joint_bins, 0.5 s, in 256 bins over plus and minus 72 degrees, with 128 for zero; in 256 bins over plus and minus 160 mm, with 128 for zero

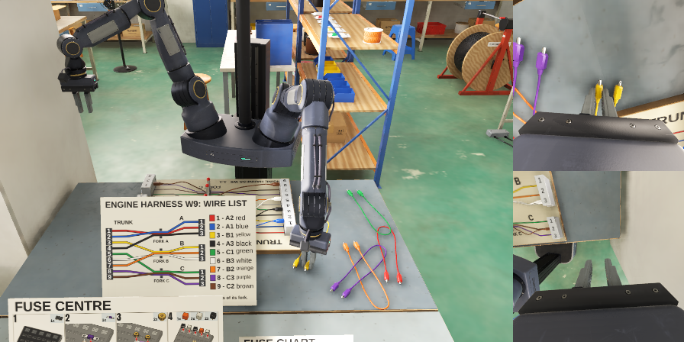R joints 16 2 -26 94 -14 71 -54, 303 -505 331, 0 0 -100, 26 -97 0, 23. L joints 13 61 -13 72 -12 42 -19, 552 359 16, 0 0 -100, -16 -99 0, 12. Torso joints 589. Base. Camera 1430 424 878, -83 -21 -52, -25 97 0

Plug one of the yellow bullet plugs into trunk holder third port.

128 128 128 128 128 128 128 54 117 107 123 139 131 140 144 1 128 128 128 128
